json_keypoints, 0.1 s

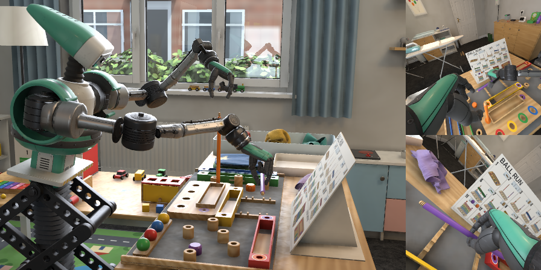R 701 15 102, 8 -7 -99, 100 3 8, 2, tips 15 34 124, 16 58 125, 7 45 63, -10 43 56, -22 42 51. L 531 213 365, -7 -42 -91, -98 18 -1, 29, tips 15 -16 124, 15 -77 126, 7 -43 74, -10 -40 66, -21 -40 59. Base. Camera 731 -1541 549, -14 97 -19, 99 15 1
{"right": {"points": [691.6, 23.3, 220.9, 690.0, 14.6, 100.7, 711.7, 15.2, 102.3], "thumb": [15.1, 34.4, 124.0], "index": [15.9, 57.6, 125.0], "middle": [6.7, 44.7, 62.9], "ring": [-10.2, 42.5, 55.9], "little": [-21.6, 41.6, 50.9]}, "left": {"points": [539.9, 263.7, 473.7, 507.4, 217.7, 365.0, 555.3, 209.0, 365.3], "thumb": [15.0, -16.3, 124.2], "index": [15.3, -76.8, 125.7], "middle": [6.6, -43.2, 74.4], "ring": [-9.9, -40.5, 66.5], "little": [-21.4, -39.6, 59.1]}, "base": [0.0, 0.0, 0.000]}

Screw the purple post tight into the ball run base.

{"right": {"points": [666.9, 23.3, 237.3, 675.6, 5.4, 118.5, 695.3, 7.7, 121.3], "thumb": [17.0, 47.8, 119.4], "index": [17.9, 45.2, 120.2], "middle": [6.6, 44.6, 62.7], "ring": [-10.6, 42.1, 56.4], "little": [-21.0, 41.1, 51.2]}, "left": {"points": [539.7, 263.5, 474.1, 507.2, 217.6, 365.3, 555.3, 208.9, 365.6], "thumb": [15.0, -16.8, 124.3], "index": [15.4, -76.2, 125.7], "middle": [6.6, -43.2, 74.5], "ring": [-9.9, -40.6, 66.5], "little": [-21.1, -39.5, 59.1]}, "base": [0.1, 0.0, 0.000]}
